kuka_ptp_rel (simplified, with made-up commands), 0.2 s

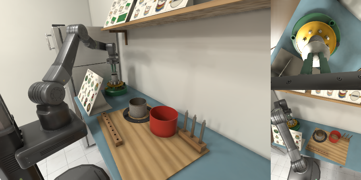R joints -31 55 46 0 80 1, 667 289 233, 0 0 -100, 49 -87 0, 15. Torso joints 500. Base. Camera -14 -732 520, 63 67 -39, 72 -70 -4

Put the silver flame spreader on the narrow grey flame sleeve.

PTP_REL {A1 0.04, A2 -0.03, A3 0.08, A4 0.00, A5 -0.04, A6 -0.04}
GRIP(9.3)
